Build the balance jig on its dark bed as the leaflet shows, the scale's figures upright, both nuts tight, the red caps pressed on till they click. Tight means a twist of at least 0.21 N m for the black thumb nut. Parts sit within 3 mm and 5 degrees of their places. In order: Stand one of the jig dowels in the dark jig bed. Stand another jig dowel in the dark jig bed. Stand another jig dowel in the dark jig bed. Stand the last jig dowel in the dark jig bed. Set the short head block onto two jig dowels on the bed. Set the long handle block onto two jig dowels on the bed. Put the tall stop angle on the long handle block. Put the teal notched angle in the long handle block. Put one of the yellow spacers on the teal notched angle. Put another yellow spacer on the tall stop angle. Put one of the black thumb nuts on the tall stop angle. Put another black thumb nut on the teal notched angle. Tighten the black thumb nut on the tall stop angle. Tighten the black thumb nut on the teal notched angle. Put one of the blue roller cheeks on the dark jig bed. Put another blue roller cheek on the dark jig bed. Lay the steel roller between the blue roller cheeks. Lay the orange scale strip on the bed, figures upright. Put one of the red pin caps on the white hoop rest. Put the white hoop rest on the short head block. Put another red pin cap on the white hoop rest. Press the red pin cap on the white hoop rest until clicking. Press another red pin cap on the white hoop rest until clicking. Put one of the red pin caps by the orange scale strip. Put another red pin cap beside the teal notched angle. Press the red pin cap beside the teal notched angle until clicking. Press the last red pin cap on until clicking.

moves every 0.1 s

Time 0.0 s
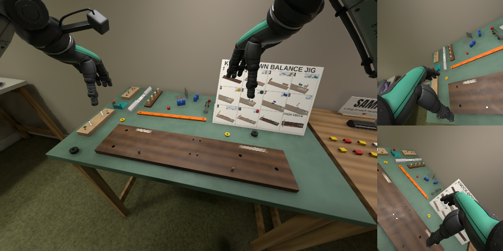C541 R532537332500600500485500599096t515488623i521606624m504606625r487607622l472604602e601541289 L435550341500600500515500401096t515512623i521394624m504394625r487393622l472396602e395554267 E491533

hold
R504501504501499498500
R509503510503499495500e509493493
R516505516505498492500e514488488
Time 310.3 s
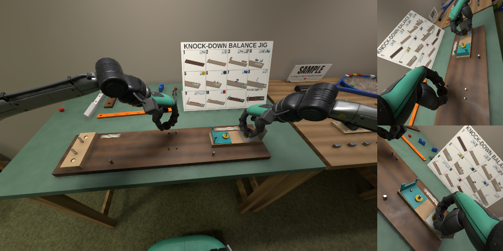C546 R553592330500600500468500595021t515529624i524564625m507566625r490540561l479540555e625539250 L481584329499600500430499429023t516473625i524436625m507434626r490459561l479460556e391541270 E495538

R500500500500532500500t502512497m499492497r500501497l500500498
R500500500500533500500l500500498
R500499500500533500500t501512497i499496499r500501497l500500498e490504525
R500499500500533500500l500501498
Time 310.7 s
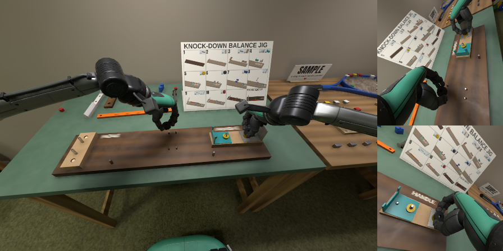C546 R553592330500600501515499599022t515528624i523564625m506566625r490541558l479540552e622541257 L481584329499600500430499429023t516473625i524436625m507434626r490459561l479460556e391541270 E495538

R500499500500533500500
R500500500500532500500i500495499r500501499
R500500500500529500500
R500499500499524499500
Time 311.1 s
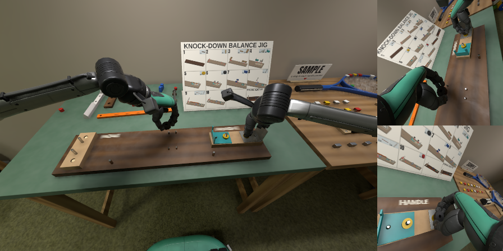C546 R553592330499600501552499585021t515528624i524564625m506566625r490542557l479541551e616544268 L481584329499600500430499429023t516473625i524436625m507434626r490459561l479460556e391541270 E495538

R500499500499514499500t501511497i499496499m500493498r499501499l500501499
hold
Rt501510497
Rr500501500
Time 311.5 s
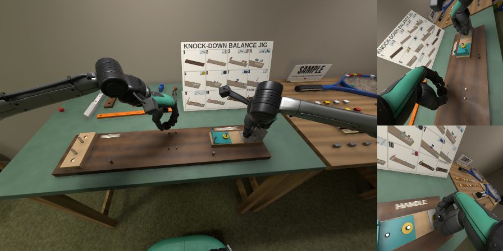C546 R553592330500600500563499578022t515528624i524564625m506566625r490542556l478542551e614545272 L481584329499600500430499429023t516473625i524436625m507434626r490459561l479460556e391541270 E495538

Rm499494498
Rt501507498i500497499m500495498
Rt500503500i500499500m500498500
Rt500499500i500501500m500501500r500499500
Rt500499500i500502500
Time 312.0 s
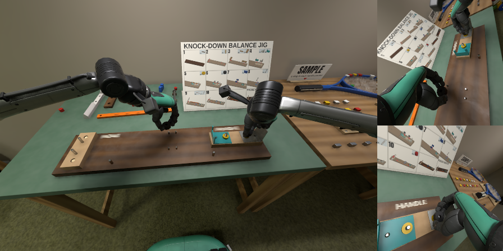C546 R553592330500600500562499578025t515526624i524565625m506568626r490542556l478542550e614545272 L481584329499600500430499429023t516473625i524436625m507434626r490459561l479460556e391541270 E495538

R500500499t500498500i500502500m500502500
Rt500498500i500503500m500503500
Rt500496500i500505500m500505500r500500501l500499501
Rt500496500i500505500r500499502l500499503
Ri500504500r500499506l501497504
Rr500499504l501498505
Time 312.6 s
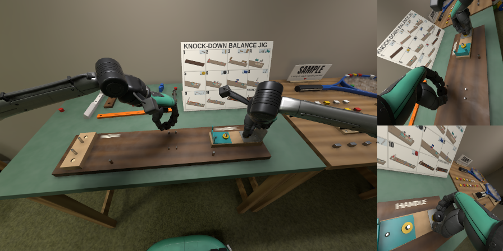C546 R553592330500600500562500578035t515522624i524571625m506573626r490541559l478540553e614545272 L481584329499600500430499429023t516473625i524436625m507434626r490459561l479460556e391541270 E495538

R500499500500498500500r500499503l500499503
R500499500500489500500i500501500r500500502l500500502
R500500500500478500500r500500502l500500502
R501500499500468500500r500500502
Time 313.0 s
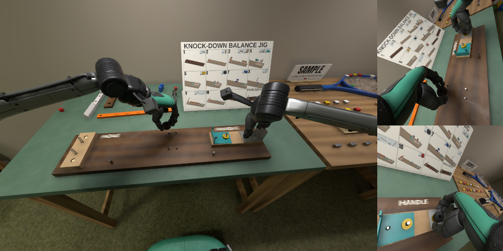C546 R553592330501600500554500584036t515522624i524572625m506573626r490541562l478539556e617544268 L481584329500600500430499429023t516473625i524436625m507434626r490459561l479460556e391541270 E495538

R500500499500462501500r500500502
R500499499500460501500r500500502l500500502
R500499499501460500500r500500502
R500499500501460500500
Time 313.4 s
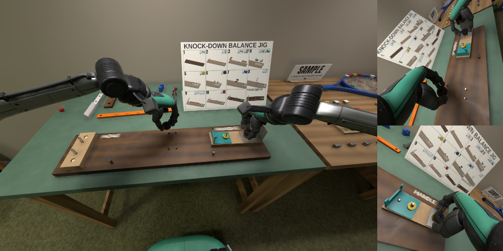C546 R553593330501600500502500600036t515522624i524572625m506573626r490541565l478539558e623540255 L481584329500600500430499429023t516473625i524436625m507434626r490459561l479460556e391541270 E495538

R500500500500460501500
R500499500500464501500r500500501
R500499501501471501500
R500499501501483501500
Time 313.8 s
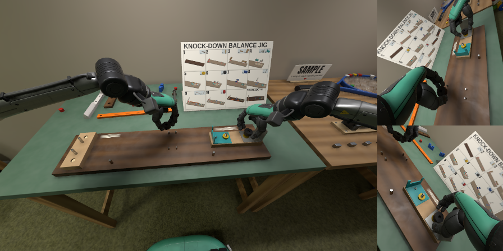C546 R553592330501600501446500584036t515522624i524572625m506573626r490540566l478539559e625539249 L481584329500600500430499429023t516473625i524436625m507434626r490459561l479460556e391541270 E495538

Rl501500500
hold
Rt500501500i500499500m500499499
Rt500504500m500497499r500500499
Rt500501500m500497500r500499500
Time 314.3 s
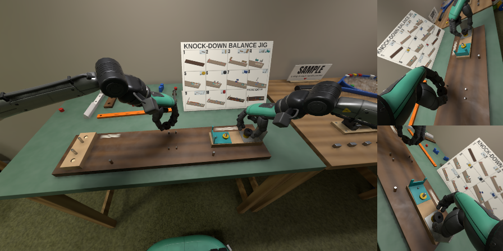C546 R553592330500600501442499582033t515523624i524572625m506571625r490541566l479539559e625539249 L481584329499600500430499429023t516473625i524436625m507434626r490459561l479460556e391541270 E495538

Rt500504500i500496500m500496500
Rt500499500m500496500
Ri500496500m500495500
Ri500496500r500501500
